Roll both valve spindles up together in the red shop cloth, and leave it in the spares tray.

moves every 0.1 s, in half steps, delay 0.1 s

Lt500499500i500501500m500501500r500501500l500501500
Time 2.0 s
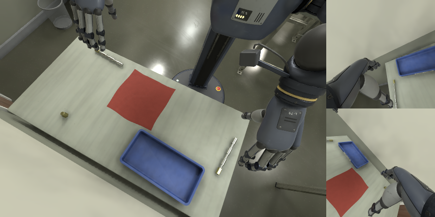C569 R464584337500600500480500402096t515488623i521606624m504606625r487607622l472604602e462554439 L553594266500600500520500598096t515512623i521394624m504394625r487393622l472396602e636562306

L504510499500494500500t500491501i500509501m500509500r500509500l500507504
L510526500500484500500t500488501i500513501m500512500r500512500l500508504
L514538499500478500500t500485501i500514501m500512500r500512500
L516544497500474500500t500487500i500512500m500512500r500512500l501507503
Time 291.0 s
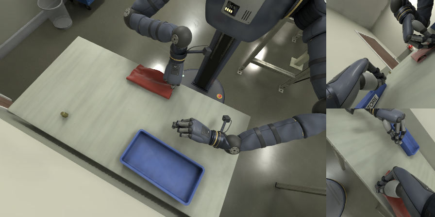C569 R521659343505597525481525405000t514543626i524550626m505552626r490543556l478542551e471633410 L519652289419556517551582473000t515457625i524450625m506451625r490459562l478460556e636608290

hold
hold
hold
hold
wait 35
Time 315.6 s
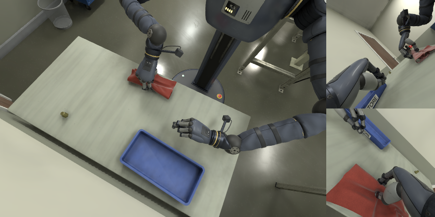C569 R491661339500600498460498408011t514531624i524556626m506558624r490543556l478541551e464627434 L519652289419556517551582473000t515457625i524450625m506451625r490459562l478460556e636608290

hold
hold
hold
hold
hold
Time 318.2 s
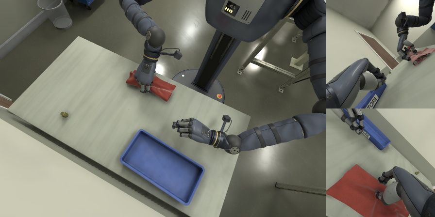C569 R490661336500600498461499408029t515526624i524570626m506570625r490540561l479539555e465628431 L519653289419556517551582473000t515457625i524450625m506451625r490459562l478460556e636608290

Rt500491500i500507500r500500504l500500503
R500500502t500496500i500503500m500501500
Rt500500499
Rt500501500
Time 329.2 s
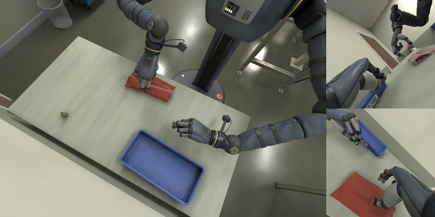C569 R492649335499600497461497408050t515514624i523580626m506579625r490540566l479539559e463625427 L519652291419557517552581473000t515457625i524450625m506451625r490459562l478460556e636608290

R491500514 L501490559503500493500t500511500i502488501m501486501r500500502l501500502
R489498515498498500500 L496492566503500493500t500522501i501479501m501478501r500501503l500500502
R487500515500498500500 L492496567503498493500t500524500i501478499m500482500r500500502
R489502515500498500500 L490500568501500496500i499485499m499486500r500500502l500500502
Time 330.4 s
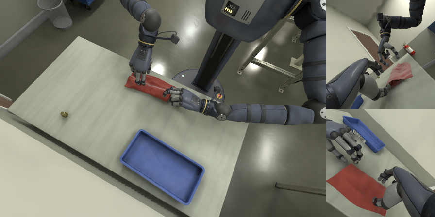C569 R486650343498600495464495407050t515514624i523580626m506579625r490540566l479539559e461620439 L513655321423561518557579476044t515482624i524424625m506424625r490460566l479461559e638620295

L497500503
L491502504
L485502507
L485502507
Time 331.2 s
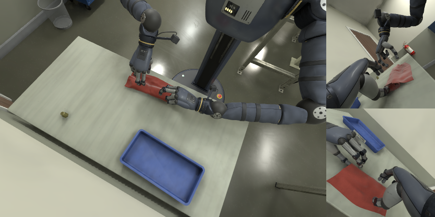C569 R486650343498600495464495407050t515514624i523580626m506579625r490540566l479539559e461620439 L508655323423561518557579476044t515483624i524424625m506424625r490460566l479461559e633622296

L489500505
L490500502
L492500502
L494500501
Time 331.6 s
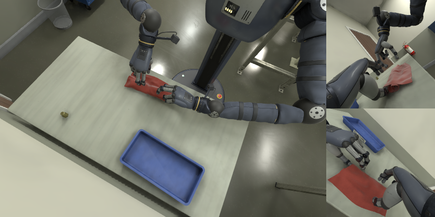C569 R486650343498600495464495407050t515514624i523580626m506579625r490540566l479539559e461620439 L506656324423561518557579476044t515483624i524424625m506424625r490460566l479461559e631623296

Lt499500500
hold
hold
hold
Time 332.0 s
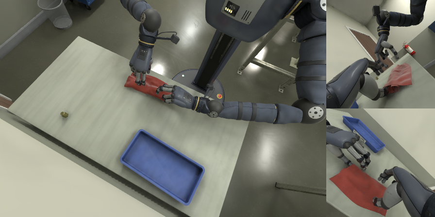C569 R486650343498600495464495407050t515514624i523580626m506579625r490540566l479539559e461620439 L506656324423561518557579476044t515483624i524424625m506424625r490460566l479461559e631623296

hold
Lt501500500
hold
L502500500
L506500499
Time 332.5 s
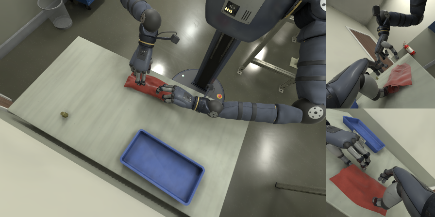C569 R486650343498600495464495407050t515514624i523580626m506579625r490540566l479539559e461620439 L506656324423561518557579476044t515483624i524424625m506424625r490460566l479461559e631623296

L513500495
L523500491
L533496482
L542492476
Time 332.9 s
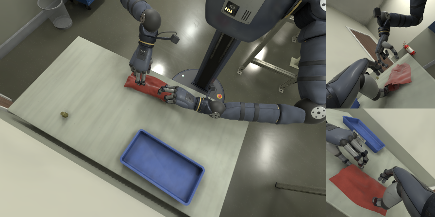C569 R486650343498600495464495407050t515514624i523580626m506579625r490540566l479539559e461620439 L509656323423561518557579476044t515483624i524424625m506424625r490460566l479461559e635621295

L545486463
L546482447
L535486435500502502500
L517494431498502502500
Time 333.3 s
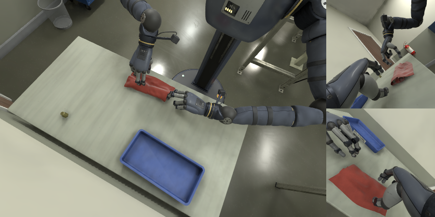C569 R486650343498600495464495407050t515514624i523580626m506579625r490540566l479539559e461620439 L519652313423561518557579476044t515483624i524424625m506424625r490460566l479461559e643612292

L504500427497500505500
L499502429497500507500
L497502429497500507500
L493502430497500507500
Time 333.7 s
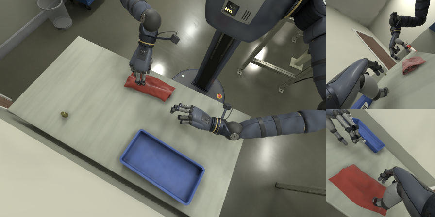C569 R486650343498600495464495407050t515514624i523580626m506579625r490540566l479539559e461620439 L520652297420558518553581474044t515483624i524424625m506424625r490460566l479461559e639609291

L491502451497500505500
hold
L500500498
hold
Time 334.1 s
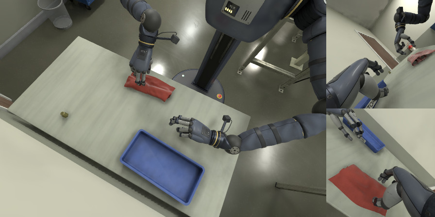C569 R486650343498600495464495407050t515514624i523580626m506579625r490540566l479539559e461620439 L519652289419556517551582473044t515483624i524424625m506424625r490460566l479461559e636609290

hold
Rt508504501i501506500m500502500
Rt534521497i501519498m500515502r500497508l500499503
Rt551543483i502543487m500539499r497515541l499501519
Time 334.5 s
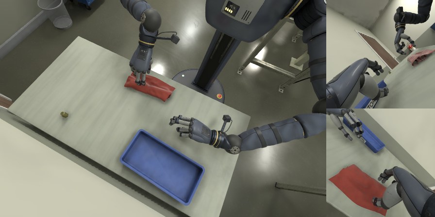C569 R486650343498600495464495407051t521517625i524583626m506581626r490540566l479539559e461620439 L519652289419556517551582473044t515483624i524424625m506424625r490460566l479461559e636609290

Rt543561466i502549479m499558486r493562552l491530543
Rt511566456i502537479m498553476r493597525l482573529
Rt488549465m498531479r496581493l482579503
Rt484524483i500507493m499512490l488550483
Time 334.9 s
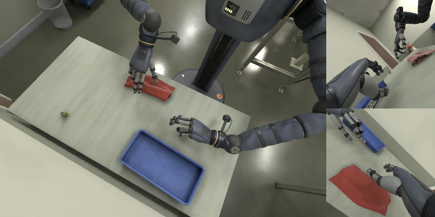C569 R486650343498600495464495407038t572588584i526637604m505645610r483617617l465590604e461620439 L519652289419556517551582473044t515483624i524424625m506424625r490460566l479461559e636609290

Rt490508496i500506494m500505496l498516487
Rt503499500i500503497m500502498r500502498l502502498
Rt523487498i500502497r500505496l501503497
Rt523487496i500501498m500503496l500502498
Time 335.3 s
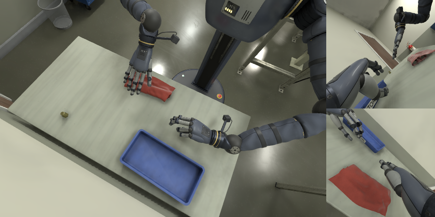C569 R486650343498600495464495407031t561601575i527643598m504652604r483638603l461621587e461620439 L519652289419556517551582473044t515483624i524424625m506424625r490460566l479461559e636609290

Rt523486494i500501499m500504495r499505496
Rt519485493r499503497
Rt516486494m500504495
Rt514485495r500501498
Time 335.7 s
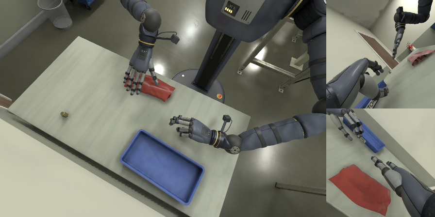C569 R486650343498600495464495407051t591583568i527644597m504654602r482645598l460623585e461620439 L519652289419556517551582473044t515483624i524424625m506424625r490460566l479461559e636609290

Rt512486495m500502497r500500499
Rt512484494
Rt511483493m500498502
Rt511482492m500497503
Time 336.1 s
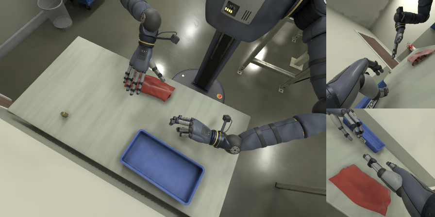C569 R486650343498600495464495407071t607564561i527644597m504656599r482645597l460623585e461620439 L519652289419556517551582473044t515483624i524424625m506424625r490460566l479461559e636609290

Rt510481491
Rt508480491
Rt507477490
R505508505494500501500t505475489
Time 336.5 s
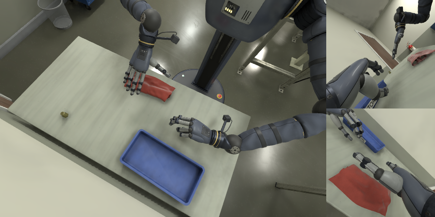C569 R486650343498600495464495407093t619540551i527644597m504653602r482645597l460623585e461620439 L519652289419556517551582473044t515483624i524424625m506424625r490460566l479461559e636609290

R510520510485498505500t503474488
R516530515479498509500t500475487
R518534516477500509500t499481490
R520538514474500510500
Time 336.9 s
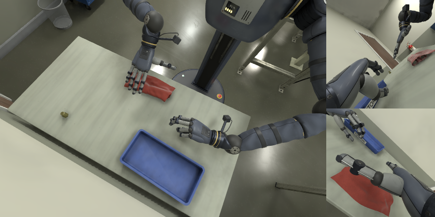C569 R489654345494598484466482408096t623508536i527644597m504653602r482645597l460623585e463622448 L519652289419556517551582473044t515483624i524424625m506424625r490460566l479461559e636609290

R519542512472498510500
R521546512470498511500e530518551
R521548512466498512500
R521550510466498512500
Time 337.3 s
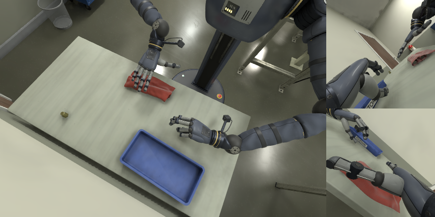C569 R493664346487592462469460414096t622501532i527644597m504653602r482645597l460623585e470626459 L519652289419556517551582473044t515483624i524424625m506424625r490460566l479461559e636609290

R517552511468500513500
R514548509475500510500
R510542508487500505500
R505532503
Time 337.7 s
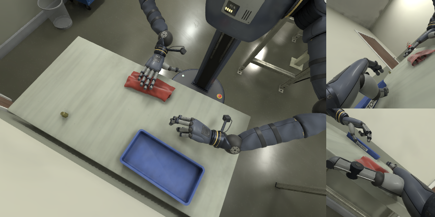C569 R496674348481581444473441424096t622501532i527644597m504653602r482645597l460623585e481634467 L519652289419556517551582473044t515483624i524424625m506424625r490460566l479461559e636609290

R500524500
R498516500
R498510500e497500497
R500506500
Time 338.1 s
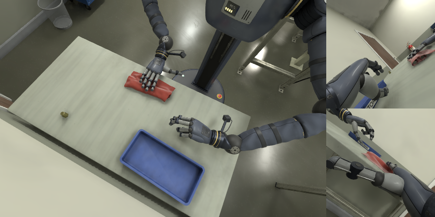C569 R496679348481580444473440424096t622501532i527644596m504653602r482645597l460623585e483636467 L519652289419556517551582473044t515483624i524424625m506424625r490460566l479461559e636609290

R500504500i500499501
Ri500499501
hold
hold
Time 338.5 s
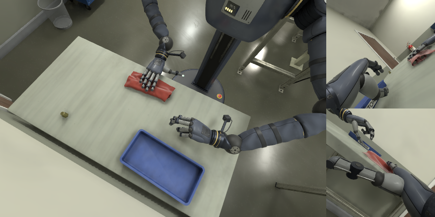C569 R496679348480580443473440425096t622501532i527645595m504653602r482645597l460623585e483636467 L519652289419556517551582473044t515483624i524424625m506424625r490460566l479461559e636609290

R501502506
R503502512
R505502515
R506502517
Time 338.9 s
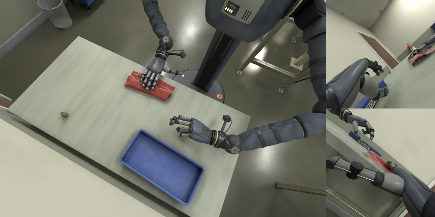C569 R497679350480580443473440425096t622501532i527645595m504653602r482646596l460623585e483635468 L519652289419556517551582473044t515483624i524424625m506424625r490460566l479461559e636609290

R506500519500500500500
R506500519i500498502
R506502519
R506502519500500500500
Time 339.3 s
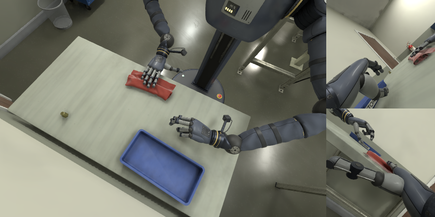C569 R498679354480580443473440425096t622501532i527645595m504653602r482646595l460623585e483633471 L519652289419556517551582473044t515483624i524424625m506424625r490460566l479461559e636609290

R506500517
R505500515
R504502509
hold
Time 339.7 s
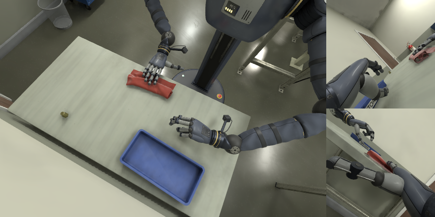C569 R499679357480580443473440425096t622501532i527644596m504653602r482645596l460623585e484632473 L519652289419556517551582473044t515483624i524424625m506424625r490460566l479461559e636609290

hold
hold
R500490502r500499502 L501492506499492494500t500496500i500504500m500504500
R501480504502500500500 L505484511497486488500t500495500i500505500m500505500
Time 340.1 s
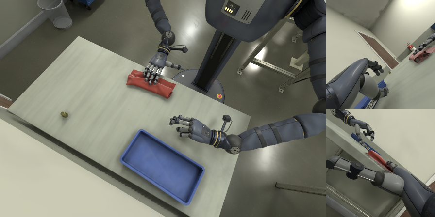C569 R500679357480580443473440425096t622501532i527644596m504653601r482645597l460623585e484631474 L519652289419557516552581473044t515483624i524424625m506424625r490460566l479461559e638608290

R501474504r500500501 L508478517499482486500i500505500m500505500
R498474500502500500500 L506476519498480484500t500496500i500505500m500505500
R496476499504500499500r500501499 L505476521498480484500t500496500i500505500m500505500
R491476498506500499500r500502498 L505478521498480482500i500505500m500505500
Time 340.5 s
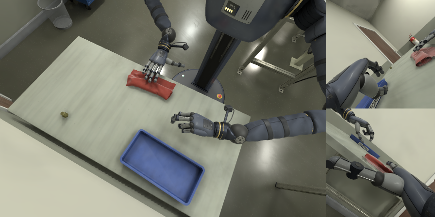C569 R500674358481581445473441424096t622501532i527643596m504653601r482645598l460623585e481628473 L520648292425566504564574480032t515477624i524431625m506431625r490460566l479461559e646607291

R485476497510498498500 L504482526498478482500t500496500i500505500m500505500
R481476498509498496500r500502498 L502484528498476482500t500496500i500505500m500505500
R475476497511498495500 L504490528500476480500t500496500i500506500m500505500
R470476496513498495500r500502498 L504494528500476480500t499496500i500506500m500505500e497572533
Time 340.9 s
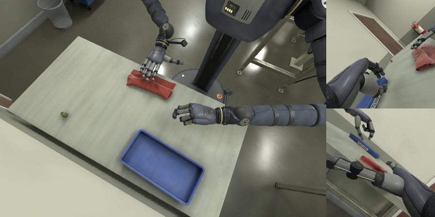C569 R496669357483585450472447420096t622501532i527643597m504653601r482647596l460623585e474621471 L522644297435576491576564492021t516473624i524437626m506437625r490460566l479461559e650617296

R468476495513498495500r500500499 L503498530502474479500t499496500i500506500m500505500
R466478495513498495500r500500499 L503498530503472479500t500496500i500506500m500505500
R466478495513498495500r500502497 L501496533505472478500t500495500i500506500m500505500
R466478495514498497500r500502497 L501498534507472478500t500495500i500506500m500505500
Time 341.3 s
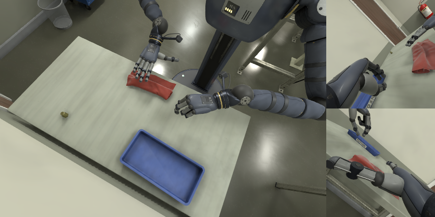C569 R489664357487590459472457414096t622501532i527643597m504653601r482645597l460623585e467612468 L523644304450585482585552509009t515468624i524444626m506444626r490460566l479461559e645629301

R470478496514500497500 L502500536510472479500t500495500m500505500
R474478495511500495500 L500498539512472479500t500495500
R476480495511498495500r500502498 L498498539512472481500t500495500
R477480497511498495500 L496498538511472483500t500495500e428502500
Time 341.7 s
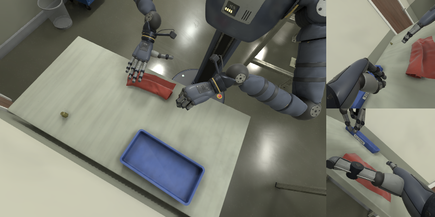C569 R483659356490594468472466410096t622501532i527643597m504653601r482645598l460623585e464605466 L524644312468593481588537531000t515462624i524449626m506449626r490460566l479461559e632634303

R477482497512498497500 L496500538511472485500t500498499i499501499m500501499e430470481
R478482495512498497500r500502498 L497502540510472488500t500494497i499503498m500504498r500500499l500500499e430462481
R478482495512500497500 L495504540510472488500t501489496i498506498m500506497r500500497l500500497e430470489
R481482496509500496500r500501498 L492508539510474490500t502486495i498507498m499507497l501500497e429482503
